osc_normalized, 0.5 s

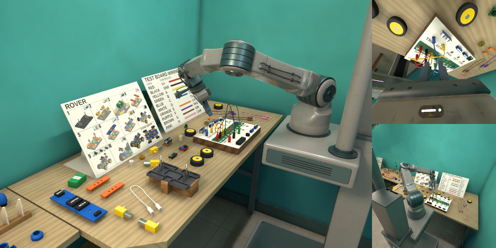R 482 36 156, -32 -33 -89, 72 -70 0, 21. Base. Camera -73 1168 609, 47 -80 -38, -85 -52 2

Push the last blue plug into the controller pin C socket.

[-0.052, -0.182, 0.090, 0.140, -0.189, -0.523, 0.61, 0.000, 0.000, 0.000]
